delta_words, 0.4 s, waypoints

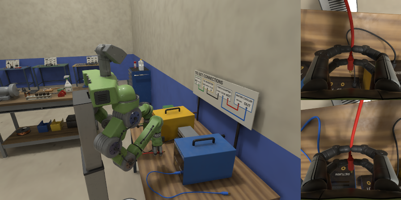R 27 758 953, 0 100 0, -15 0 99, 0, tips 19 -8 129, 18 7 130, -18 12 129, -18 -14 129. L -38 752 1143, 0 100 0, -24 0 97, 0, tips 19 8 129, 18 -6 130, -18 -13 129, -18 13 129. Base. Camera 877, -1 35 94, 100 2 0

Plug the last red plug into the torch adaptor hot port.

R away 1 tipaway 0t499519486i500471475m500474480r500527480 L away 1 tipaway 0t499481485i500528474m500528479r500473480 B496482496
